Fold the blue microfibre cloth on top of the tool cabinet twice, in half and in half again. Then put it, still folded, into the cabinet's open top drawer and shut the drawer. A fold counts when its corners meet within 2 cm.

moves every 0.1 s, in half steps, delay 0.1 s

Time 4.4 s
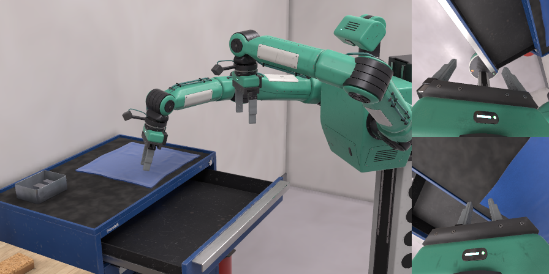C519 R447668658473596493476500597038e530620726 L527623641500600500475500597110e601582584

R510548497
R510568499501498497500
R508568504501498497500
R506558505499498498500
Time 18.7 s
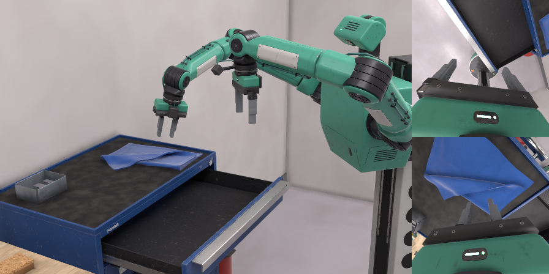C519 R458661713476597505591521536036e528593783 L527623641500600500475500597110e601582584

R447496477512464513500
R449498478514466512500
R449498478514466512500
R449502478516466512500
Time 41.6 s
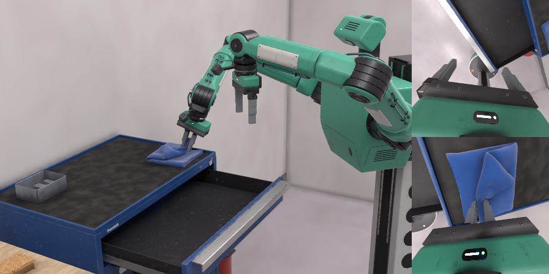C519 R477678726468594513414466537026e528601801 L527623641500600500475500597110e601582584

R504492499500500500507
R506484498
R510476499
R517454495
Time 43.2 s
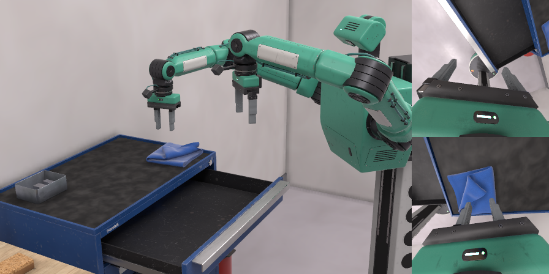C519 R460658723500600500408500540043e525603790 L528623641500600500475500597110e601582584

R496524499500512500500
R493546498500524500500
R494560500500530500500
R496562499500530500500e491526492
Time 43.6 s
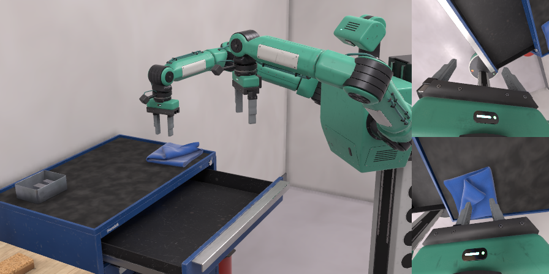C519 R458665723500600500413500550043e524605790 L527623641500600500475500597110e601582584

R500558500501524502500e491522492
R502552499501516502500e492524494
R503544501498508501500e492522496
R503532501
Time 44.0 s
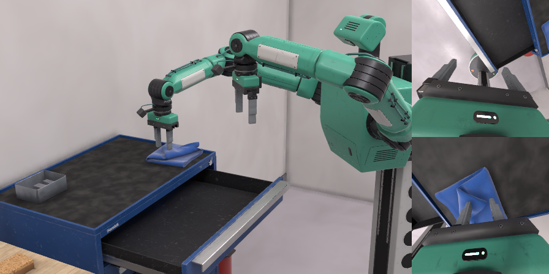C519 R458677723500600500422500563043e522610790 L527623641500600500475500597110e601582584

R503516501500500500500
R504504499500500500490
R506498498
R509500495500500500490
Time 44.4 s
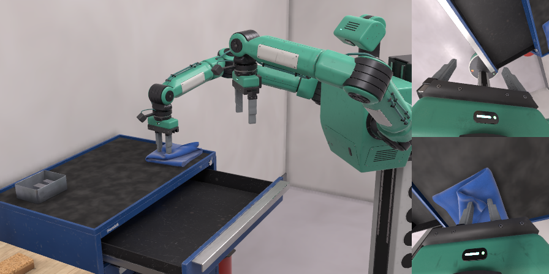C519 R458680723500600500422500563033e522612790 L527623641500600500475500597110e601582584

R511498494
R510498493500500500490
R511498494500500500490
R513500494500500500493
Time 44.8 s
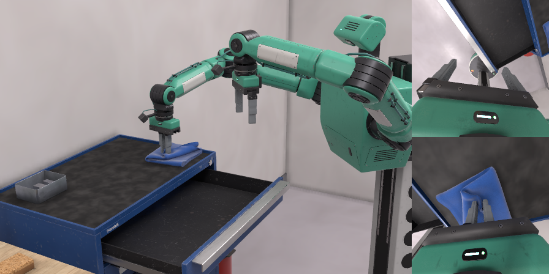C519 R459680722500600500422500563014e522611790 L527623641500600500475500597110e601582584

R513500494500500500493
R510498493
R507498496
R504494499500502500500
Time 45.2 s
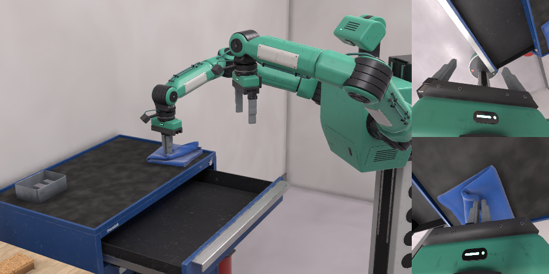C519 R461680720500600500422500563006e522611790 L527623641500600500475500597110e601582584

R504472499500516500500
R507446496501530502500
R508444493501538502500e507472487
R510458493500540500500e506476486
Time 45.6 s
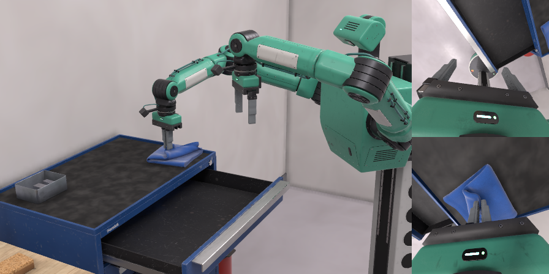C519 R462673719500600500432500573006e523609789 L527623641500600500475500597110e601582584

R510474491500540500500e503484484
R510482491500540500500e502488487
R511488488500540500500e502490487
R511488488498540501500e502490487
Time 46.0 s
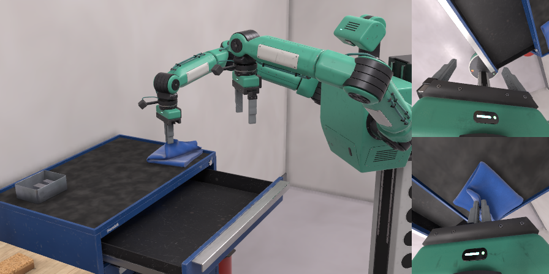C519 R464668717500600500456500590006e524604788 L527623641500600500475500597110e601582584

R512490486498540501500
R514492485500540500500
R516498484500538500500
R516502484500538500500
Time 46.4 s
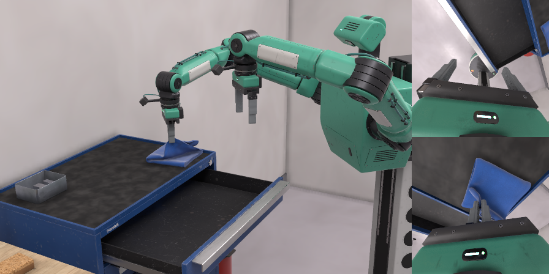C519 R466667714500600500483500599006e525601786 L527623641500600500475500597110e601582584

R517510482500540500500
R517512480500538500500
R513508488500524500500e500498485
Re499498492
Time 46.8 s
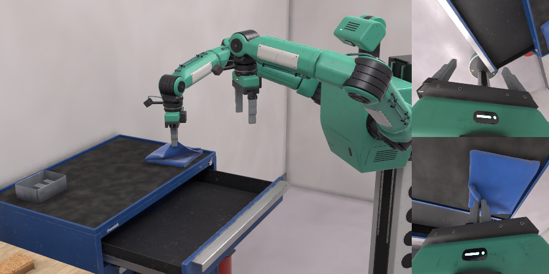C519 R469669710500600500510500600006e525601784 L527623641500600500475500597110e601582584

R503498501
hold
hold
hold
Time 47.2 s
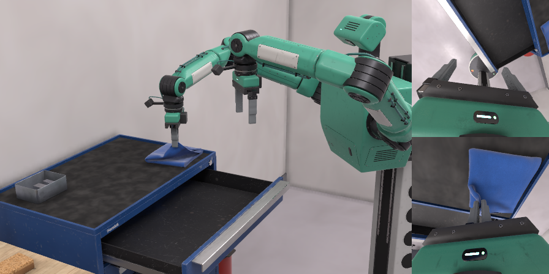C519 R469669710500600500511500599006e525600783 L527623641500600500475500597110e601582584

R512508486
R523518472
R524526469
R517528474
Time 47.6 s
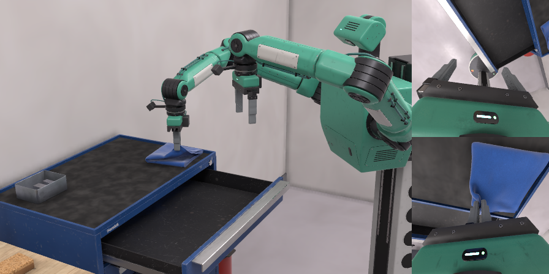C519 R471672706500600500511500599006e524601782 L527623641500600500475500597110e601582584

R511530482e494512481
R507528489498500501510
R505516496
hold
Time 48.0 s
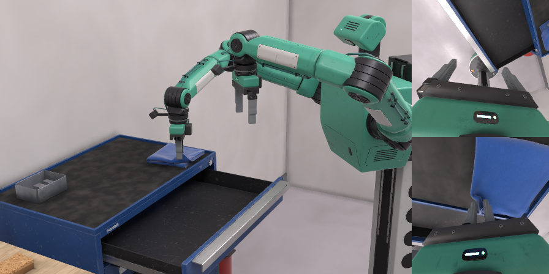C519 R473678703500600500511500599016e523602779 L527623641500600500475500597110e601582584

hold
R502496499500500500517
R502494499
R503490501500500500507
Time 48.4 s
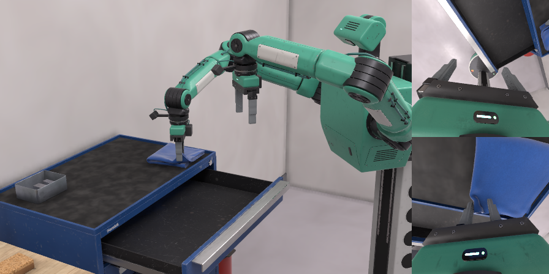C519 R473678702500600500511500599033e523603779 L527623641500600500475500597110e601582584

R501484502
R503474501500500500506
R503450501
R503430501501496502500e511474494
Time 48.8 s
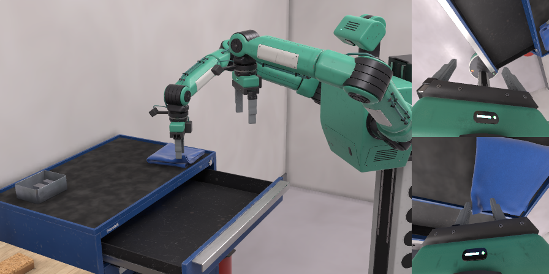C519 R473674702500600500511500599046e523602779 L527623641500600500475500597110e601582584

R503442503501482502500e509478495
R503470503503470503503
R504488507503462503500
R505490509503462503500
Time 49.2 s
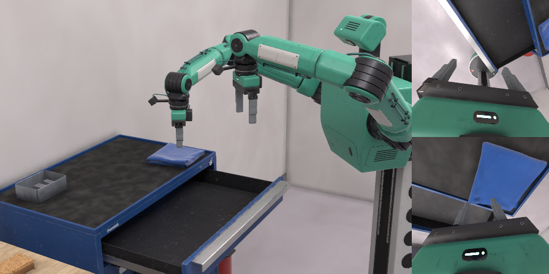C519 R473665703498600501496499600049e525597779 L528623641500600500475500597110e601582584

R508490512503462503500
R509490514504462505503
R511490515504460505500e504496513
R512490517503460503500e504494513
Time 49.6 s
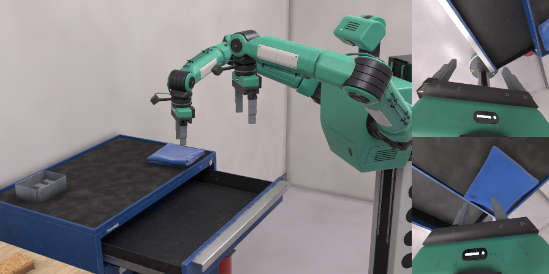C519 R475663705495600502469496595052e526597782 L527623641500600500475500597110e601582584

R514490519505462503500
R515492520505462503503
R515494522505462503500
R517494526505462503500
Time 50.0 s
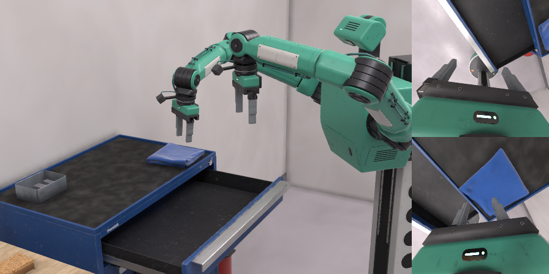C519 R477662709492600504443492582055e527596787 L527623641500600500475500597110e601582584

R519494527505462503500
R520494529505462503503e507498527
R520494529507462502500e508496527
R522494531507462502500e509498529
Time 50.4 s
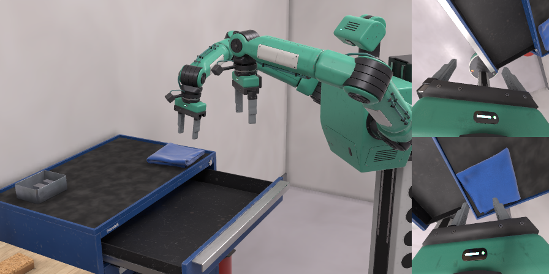C519 R481661714489599504423488563058e528596793 L527623641500600500475500597110e601582584

R523496533507462502500e508502531
R521498533507464502500e507502529
R515498520504476501500
hold
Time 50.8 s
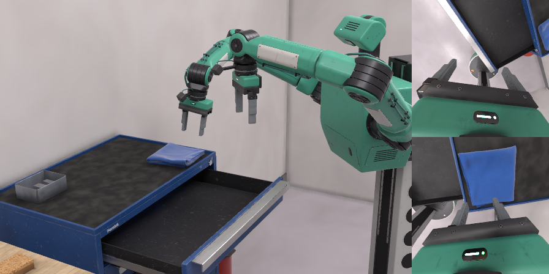C519 R485661721486599506410485540058e531595801 L527623641500600500475500597110e601582584

hold
hold
hold
R511508507502486499497
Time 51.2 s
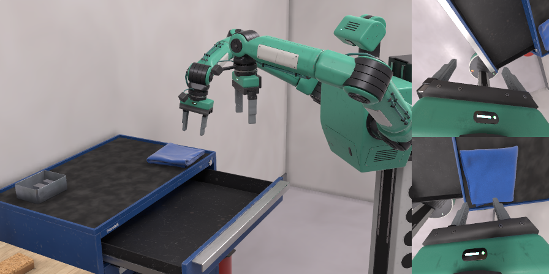C519 R485661721486599506409485539058e531595801 L527623641500600500475500597110e601582584

R519518513501470497494
R522524516501462496500
R519524515499460496496
R518524511499460496500
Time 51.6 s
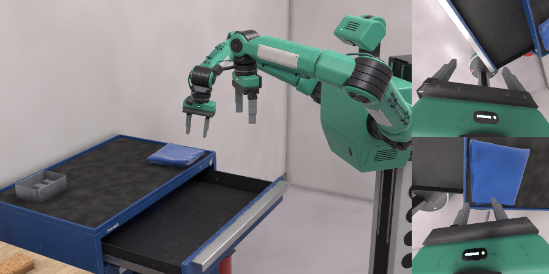C519 R488665723487599504403486519048e531598805 L527623641500600500475500597110e601582584

R518524509501462496496e499518515
R515524508501462497500e500514513
R513526507499462498497e498518513
R510526505499462498500
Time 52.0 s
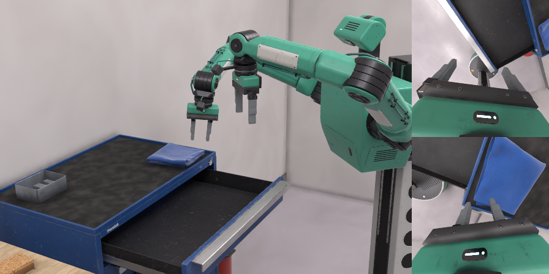C519 R491670725488599500401488491041e531601810 L527623641500600500475500597110e601582584

R508528506499462498497
R508530504499464498500
R504534501499470498500
R502538499500484500500
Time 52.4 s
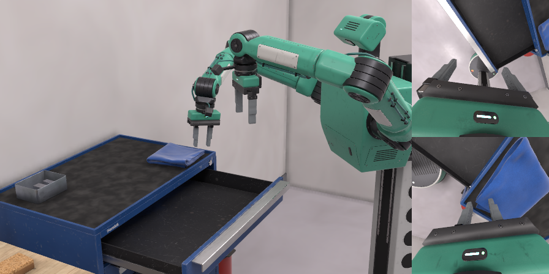C519 R492677726490599497407490465038e531606813 L527623641500600500475500597110e601582584

R503538501500494500500
R503524501
R503508501498500501490
R499498498e498498494
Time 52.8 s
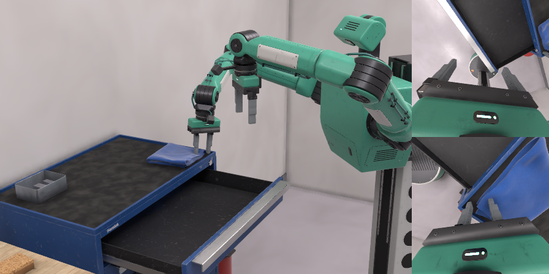C519 R492683726491599496409490461037e529610813 L527623641500600500475500597110e601582584

R495498497500500500491e496496489
R492498496
R492498496500500500490
R492498496
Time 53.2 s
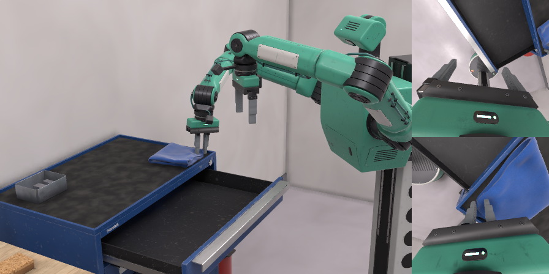C519 R491683725491599496409490461010e529610812 L527623641500600500475500597110e601582584

R494498495500500500495
R494498495
R494498495
hold
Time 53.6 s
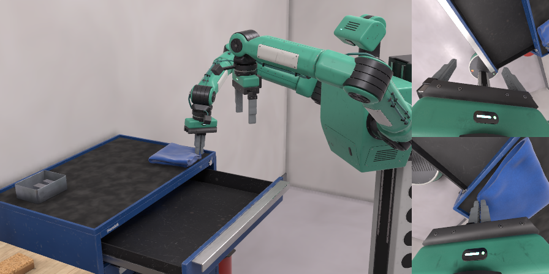C519 R489683724491599496409490461004e529610811 L527623641500600500475500597110e601582584

R498496501
R499482504502500493500
R501470508507500487500
R499470515506502486500
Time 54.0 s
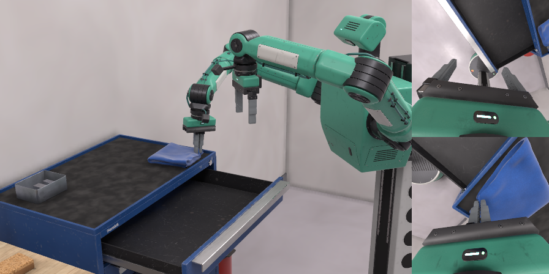C519 R488680724494600497408493461004e528610810 L527623641500600500475500597110e601582584

R497478524505502490500
R495488531503500495500
R495492531
R498496520
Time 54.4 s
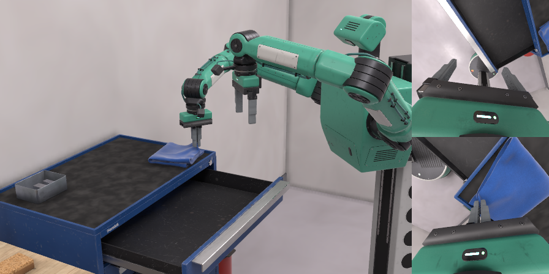C519 R487677729500600500408500461004e529609811 L527623641500600500475500597110e601582584

Re502494499
hold
R502498499
R503500501
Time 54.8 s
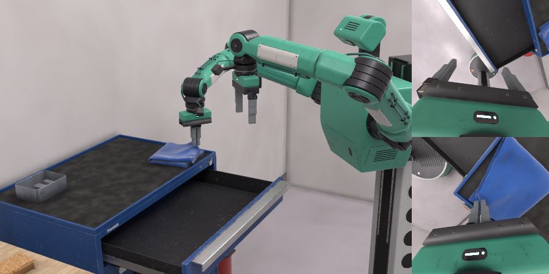C519 R487677731500600500408500461004e530608812 L527623641500600500475500597110e601582584

R504508501
R506516498
R503518497
R501516497500500500510
